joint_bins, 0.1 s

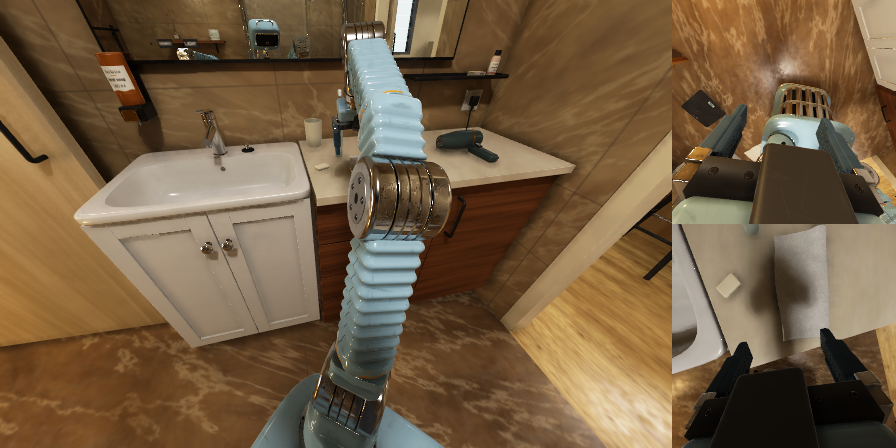R joints 80 -8 31 61 -14 88 -2, 283 -612 957, 17 -34 -93, -79 -61 8, 92. L joints -21 7 0 78 -19 102 19, 425 202 892, 0 0 -100, 0 -100 0, 94. Torso joints 254. Camera 17 -74 1170, 41 -66 -63, -85 -52 0

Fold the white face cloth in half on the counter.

128 127 124 128 135 127 124 255 128 128 128 128 128 128 128 255 128
